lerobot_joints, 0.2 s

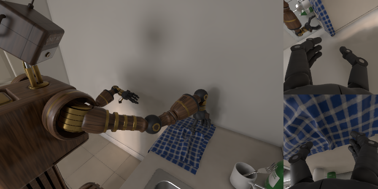R joints 59 35 46 10 -106 -6, 633 -622 965, -2 -14 -99, 93 -36 3, 101, tips 0 -60 145, 23 59 147, 0 59 147, -23 59 147. L joints 36 -11 71 -118 85 79, 665 -76 982, 13 -95 -28, 48 30 -82, 49, tips 0 34 145, 23 -33 147, 0 -32 147, -23 -33 147. Torso joints 729. Camera -137 -731 1569, 72 53 -45, 59 -81 -2
{"right_j1.pos": 58.6, "right_j2.pos": 34.7, "right_j3.pos": 46.2, "right_j4.pos": 10.0, "right_j5.pos": -106.1, "right_j6.pos": -5.7, "right_grip.pos": 80, "right_thumb_x.pos": 0.0, "right_thumb_y.pos": -60.2, "right_thumb_z.pos": 145.0, "right_index_x.pos": 23.0, "right_index_y.pos": 59.2, "right_index_z.pos": 146.8, "right_middle_x.pos": 0.0, "right_middle_y.pos": 58.6, "right_middle_z.pos": 146.7, "right_ring_x.pos": -23.0, "right_ring_y.pos": 59.0, "right_ring_z.pos": 146.7, "left_j1.pos": 35.7, "left_j2.pos": -10.5, "left_j3.pos": 71.5, "left_j4.pos": -117.5, "left_j5.pos": 84.7, "left_j6.pos": 78.9, "left_grip.pos": 39, "left_thumb_x.pos": 0.0, "left_thumb_y.pos": 34.2, "left_thumb_z.pos": 144.9, "left_index_x.pos": 23.0, "left_index_y.pos": -32.5, "left_index_z.pos": 146.7, "left_middle_x.pos": 0.0, "left_middle_y.pos": -32.5, "left_middle_z.pos": 146.7, "left_ring_x.pos": -23.0, "left_ring_y.pos": -32.5, "left_ring_z.pos": 146.7, "t1.pos": 728.9}

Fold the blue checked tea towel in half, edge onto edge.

{"right_j1.pos": 56.8, "right_j2.pos": 34.8, "right_j3.pos": 48.5, "right_j4.pos": 8.8, "right_j5.pos": -106.1, "right_j6.pos": -11.1, "right_grip.pos": 74, "right_thumb_x.pos": 0.0, "right_thumb_y.pos": -57.6, "right_thumb_z.pos": 145.0, "right_index_x.pos": 23.0, "right_index_y.pos": 54.8, "right_index_z.pos": 146.8, "right_middle_x.pos": 0.0, "right_middle_y.pos": 54.2, "right_middle_z.pos": 146.7, "right_ring_x.pos": -23.0, "right_ring_y.pos": 54.1, "right_ring_z.pos": 146.7, "left_j1.pos": 35.8, "left_j2.pos": -10.5, "left_j3.pos": 71.4, "left_j4.pos": -117.5, "left_j5.pos": 84.7, "left_j6.pos": 78.8, "left_grip.pos": 39, "left_thumb_x.pos": 0.0, "left_thumb_y.pos": 34.2, "left_thumb_z.pos": 144.9, "left_index_x.pos": 23.0, "left_index_y.pos": -32.6, "left_index_z.pos": 146.7, "left_middle_x.pos": 0.0, "left_middle_y.pos": -32.7, "left_middle_z.pos": 146.7, "left_ring_x.pos": -23.0, "left_ring_y.pos": -32.7, "left_ring_z.pos": 146.7, "t1.pos": 728.8}
